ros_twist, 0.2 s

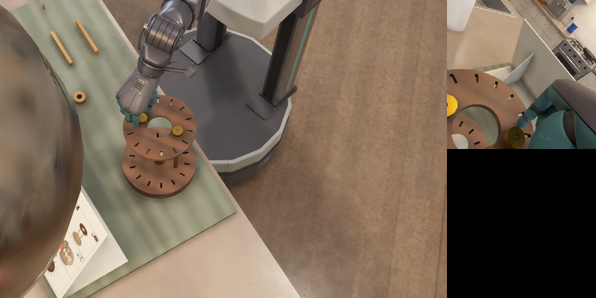R 604 229 1170, 0 -1 -100, 99 15 0, 15, tips 15 24 122, 15 71 123, 6 37 87, -9 31 79, -18 32 70. Base. Camera 1178 838 2761, -37 -23 -90, -67 74 8

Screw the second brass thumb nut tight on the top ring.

twist: {linear: {x: 0.002, y: -0.002, z: -0.007}, angular: {x: 0.00, y: 0.00, z: 0.00}}
gripper: {position: 0.016}
thumb: {thumb_x: 0.000, thumb_y: 0.000, thumb_z: 0.000}
index: {index_x: 0.000, index_y: 0.000, index_z: 0.000}
middle: {middle_x: 0.000, middle_y: 0.000, middle_z: 0.000}
ring: {ring_x: 0.000, ring_y: 0.000, ring_z: 0.000}
little: {little_x: 0.000, little_y: 0.000, little_z: 0.000}
cmd_vel: {linear: {x: 0.000, y: 0.000}, angular: {z: 0.00}}
